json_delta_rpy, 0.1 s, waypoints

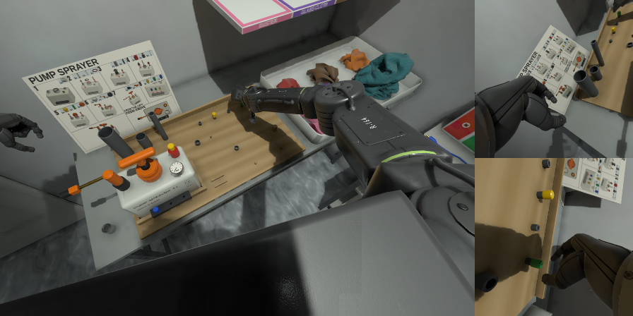R 718 -200 75, 59 -41 -70, 57 82 0, 17, tips 12 19 104, 13 60 105, 6 36 62, -8 33 55, -18 33 49. L 514 412 272, 0 0 -100, -95 31 0, 16, tips 13 -19 105, 13 -60 105, 5 -36 62, -8 -34 55, -18 -32 50. Base. Head -15 61. Camera 117 -15 682, 46 -13 -88, -26 -97 0

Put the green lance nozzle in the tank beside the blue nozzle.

{"right": {"position": {"x": -0.2, "y": -0.4, "z": -14.9}, "thumb": {"thumb_x": 0.1, "thumb_y": -0.1, "thumb_z": 0.0}, "index": {"index_x": -1.0, "index_y": 0.2, "index_z": 0.2}, "middle": {"middle_x": 0.0, "middle_y": -0.1, "middle_z": -0.3}, "ring": {"ring_x": 0.1, "ring_y": 0.8, "ring_z": -0.6}, "little": {"little_x": 0.4, "little_y": 0.4, "little_z": -1.5}}, "left": {"position": {"x": 0.2, "y": 0.0, "z": -0.2}, "rotation": {"roll": -0.7, "pitch": -0.3, "yaw": 0.0}, "grip": 0.21, "thumb": {"thumb_x": 0.7, "thumb_y": 0.7, "thumb_z": -0.4}, "index": {"index_x": -0.1, "index_y": 0.1, "index_z": -0.1}, "middle": {"middle_x": -0.3, "middle_y": -0.4, "middle_z": 0.0}, "ring": {"ring_x": 0.0, "ring_y": 0.0, "ring_z": -0.3}, "little": {"little_x": 0.2, "little_y": 0.0, "little_z": 0.1}}, "base": {"forward": 0.0, "left": 0.7, "turn_left": -0.1}, "head": {"pan": 0.5, "tilt": -0.9}}
